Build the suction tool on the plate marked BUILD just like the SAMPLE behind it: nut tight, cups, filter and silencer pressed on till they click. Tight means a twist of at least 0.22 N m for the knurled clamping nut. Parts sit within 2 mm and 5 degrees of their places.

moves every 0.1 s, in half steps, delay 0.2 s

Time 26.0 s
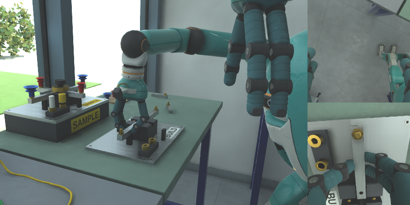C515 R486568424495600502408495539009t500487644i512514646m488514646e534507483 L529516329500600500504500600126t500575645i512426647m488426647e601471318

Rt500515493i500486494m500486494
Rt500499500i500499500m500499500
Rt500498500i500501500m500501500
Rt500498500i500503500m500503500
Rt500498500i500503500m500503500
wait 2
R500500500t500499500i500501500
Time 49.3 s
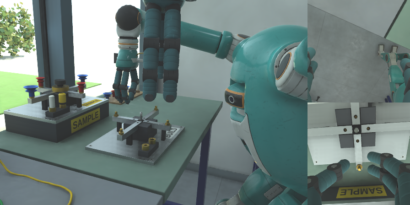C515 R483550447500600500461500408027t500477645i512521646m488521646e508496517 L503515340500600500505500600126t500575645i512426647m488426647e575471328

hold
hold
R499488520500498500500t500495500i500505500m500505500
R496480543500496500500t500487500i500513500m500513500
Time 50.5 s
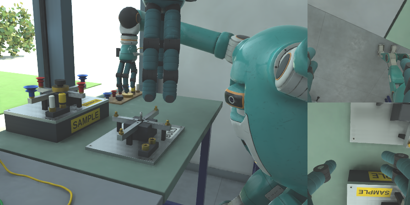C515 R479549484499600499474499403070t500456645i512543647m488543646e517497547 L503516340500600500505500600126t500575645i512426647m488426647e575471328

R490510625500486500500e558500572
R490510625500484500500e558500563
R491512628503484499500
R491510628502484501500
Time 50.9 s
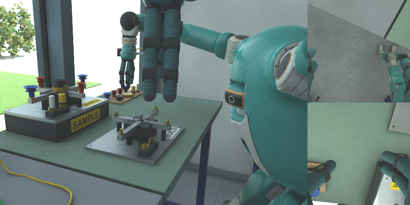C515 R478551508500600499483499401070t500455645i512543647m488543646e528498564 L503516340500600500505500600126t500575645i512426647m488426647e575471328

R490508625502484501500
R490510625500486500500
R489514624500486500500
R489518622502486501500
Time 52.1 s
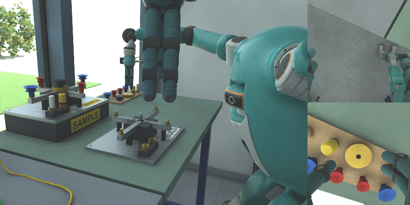C515 R473565570500600500509500400071t500455645i512543647m488543646e548503581 L503516340500600500505500600126t500575645i512426647m488426647e575471328

R496516500t500502500i500498500m500498500
R490532502t500508500i500494500m500494500
R492542503t500503500i500498500m500497500
R495540502t500509499i500493499m500493499
R498536499t500498500i500501500m500502500
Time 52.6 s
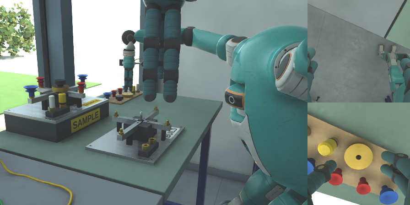C515 R472569570500600500509500400067t500457645i512542647m488541646e546505580 L503516340500600500505500600126t500575645i512426647m488426647e575471328

R498528499
hold
R500504500i500502500
hold
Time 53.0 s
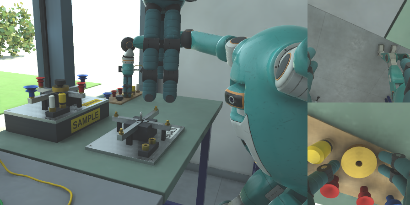C515 R471576570500600500509500400062t500460645i512539646m488539646e545508580 L503516340500600500505500600126t500575645i512426647m488426647e575471328

Rt500505500i500495500m500495500
hold
Rt500505500
Rt500505500i500495500m500495500
Rt500505500i500495500m500495500
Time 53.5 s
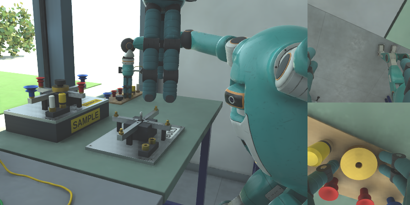C515 R471577570500600500509500400060t500462646i512538646m488538646e545508580 L503516340500600500505500600126t500575645i512426647m488426647e575471328

Rt500505500i500495500m500495500
Rt500499500i500495500m500495500
Ri500495500m500501500
Rt500506499m500496500
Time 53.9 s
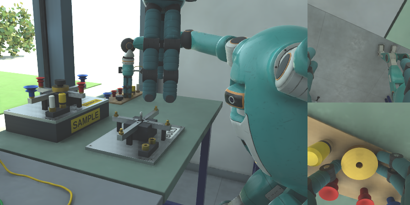C515 R471577570500600500509500400051t500466646i512534647m488533647e545508580 L503516340500600500505500600126t500575645i512426647m488426647e575471328

Rt500522494i500487497m500487497
Rt500533489i500477494m500476494
Rt500534486i500472491m500472491
R500496500t500534487i500471491m500471491
R500486500
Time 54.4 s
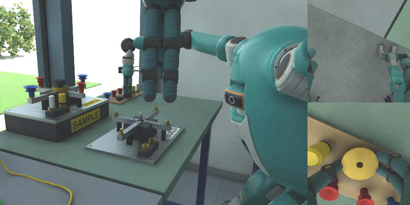C515 R471577570500600500509500400047t500468645i512533647m488533647e545508580 L503516340500600500505500600126t500575645i512426647m488426647e575471328

R500470500
R500460500
R500466500
R500484500
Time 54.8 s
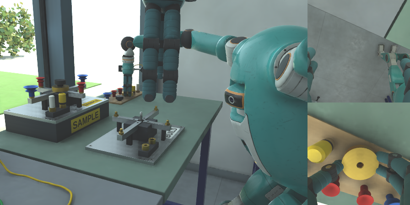C515 R471574570500600500509500400046t500469645i512533646m488532646e546507580 L503516340500600500505500600126t500575645i512426647m488426647e575471328

R500496500
hold
hold
R504486484
R506472465
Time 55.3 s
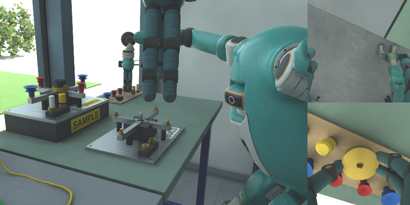C515 R471570570500600500509500400046t500469645i512533646m488532646e546506580 L503516340500600500505500600126t500575645i512426647m488426647e575471328

R511468438
R515474418e495482493
R518478399
R519480388498498499500
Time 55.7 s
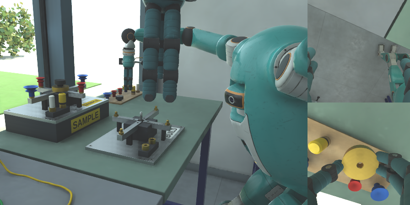C515 R472566565499600500509500400046t500469645i512533646m488532646e546504580 L503516340500600500505500600126t500575645i512426647m488426647e575471328

R520482380
R520482382
R521484383
R520482380e454492463
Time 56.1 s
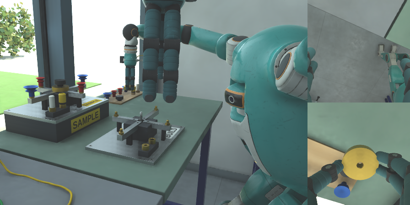C515 R477561539499600500509500400046t500469645i512533646m488532646e542502577 L503516340501600500505500600126t500575645i512426647m488426647e575471328

R520484382e452490458
R521484383498500499500e450488452
R521484383
R521480383497498501500
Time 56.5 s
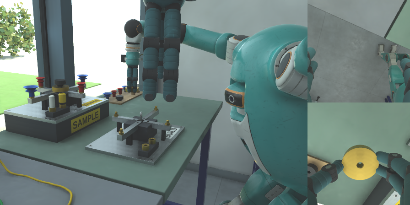C515 R481557514499600500509500400046t500469645i512533646m488532646e533501569 L503516340500600500505500600126t500575645i512426647m488426647e575471328

R521482383
R520484380
R520482380498500499500e454484414
R520484385
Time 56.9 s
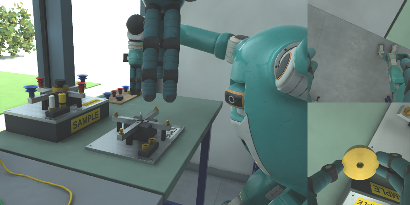C515 R486553489499600499510499401046t500469645i512533646m488532646e521499556 L503516340500600500505500600126t500575645i512426647m488426647e575471328

R520484385
R520486385498498499500
R518492395
R516504412e487494424
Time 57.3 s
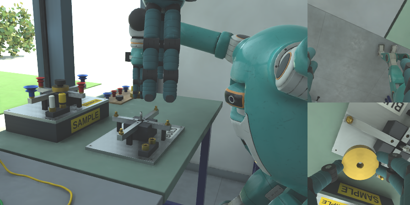C515 R490550463499600499510499401046t500469645i512533646m488532646e512497536 L503516340501600500505500600126t500575645i512426647m488426647e575471328

R509520442
R504530471
R502524492
R501508498
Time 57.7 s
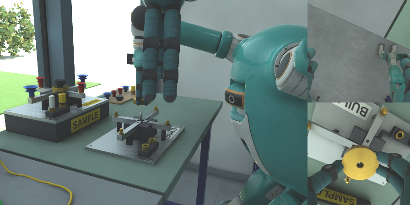C515 R493551444500600499511499401046t500469645i512533646m488532646e509496519 L503516340500600500505500600126t500575645i512426647m488426647e575471328

hold
hold
R500502500
R498506499
R497510501
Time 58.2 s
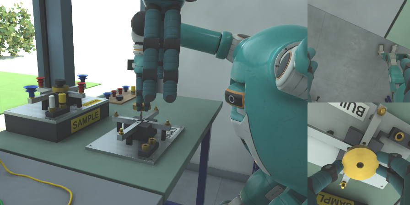C515 R494554443499600498511498401046t500469645i512533646m488532646e508498518 L503516340500600500505500600126t500575645i512426647m488426647e575471328

R497512501
R498512499
R500510500
R500510500
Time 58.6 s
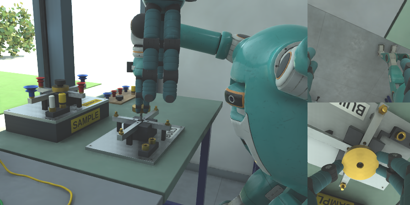C515 R493556443500600498511498401046t500469645i512533646m488532646e508499518 L503516340500600500505500600126t500575645i512426647m488426647e575471328

R500512500
R500512500
R500510500
R500510500
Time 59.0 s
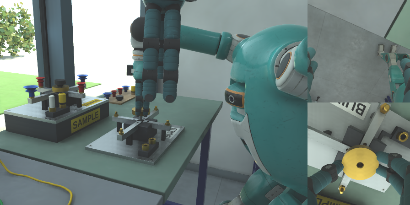C515 R493558443500600498511498401046t500469645i512533646m488532646e508501518 L503516340500600500505500600126t500575645i512426647m488426647e575471328

R500512500
R500512500
R500510500
R500510500
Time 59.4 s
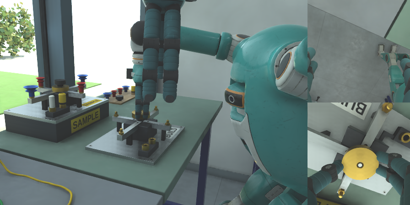C515 R493561443500600498511498401046t500469645i512533646m488532646e507502518 L503516340500600500505500600126t500575645i512426647m488426647e575471328

R500512500
R500512500
hold
hold
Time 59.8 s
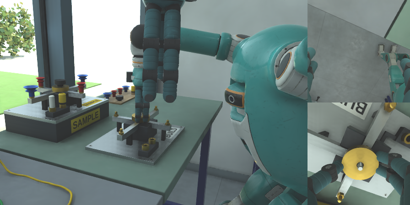C515 R493563443500600498511498401046t500469645i512533646m488532646e507503518 L503516340500600500505500600126t500575645i512426647m488426647e575471328

R500500500
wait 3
Rt500520494i500482496m500482496
Rt500504500i500497500m500497500
Rt500499500i500501500m500501500
Rt500498500i500502500m500502500
Rt500497500i500503500m500503500
Rt500497500i500503500m500503500
Rt500497500i500503500m500503500
Ri500501500m500503500
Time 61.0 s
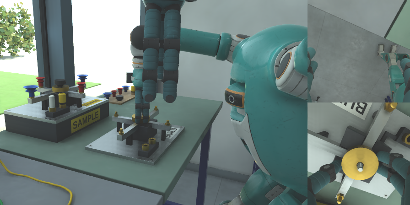C515 R493564443499600498511498401052t500466645i512535647m488535647e507504518 L503516340500600500505500600126t500575645i512426647m488426647e575471328

Rm500503500
hold
R500492500t500496500i500502500m500503500
R500474500
R498456513500496500500t500504500i500495500m500495500
R491446540500492500500t500505500i500495500m500495500
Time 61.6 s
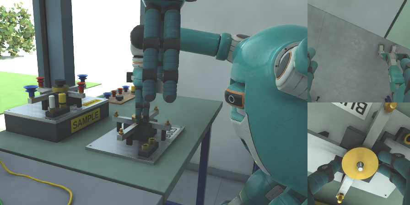C515 R493563443500600498511498401060t500462645i512538647m488539647e507503518 L503516340500600500505500600126t500575645i512426647m488426647e575471328

R483452570500488500500
R473470596500484500500t500501500i500499500m500499500
R471488611500482500500t500507499i500494499m500494499e525494591
R468500616502482501500t500501500i500499500m500499500
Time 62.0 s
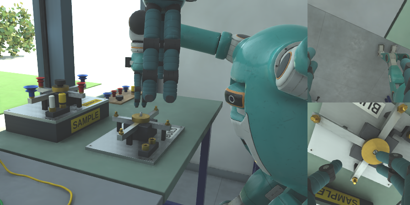C515 R490552454499600498518498402052t500465645i512534647m488535647e509499526 L503516340500600500505500600126t500575645i512426647m488426647e575471328

R470508617502480501500t500507499i500494499m500494499
R469510619503478499500t500498501i500501501m500500501
R467510618503478499500i500501500
R467510618502480501500e543502569
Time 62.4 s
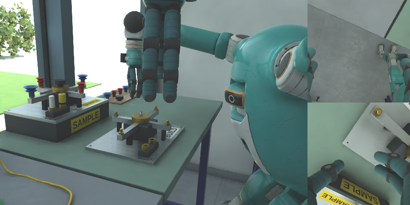C515 R485552475499600498530498405047t500469645i512531646m488533646e515500545 L503516340500600500505500600126t500575645i512426647m488426647e575471328

R470510617502480501500
R471508615502478501500
R468508616502478501500
R468510616502480501500
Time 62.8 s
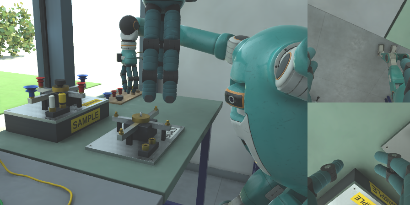C515 R477555504500600499546499411048t500467646i512532646m488533647e525501561 L503516340500600500505500600126t500575645i512426647m488426647e575471328

R468510616502480501500
R469512614502480501500e526498524
R471514611502482501500
R474522599502484501500
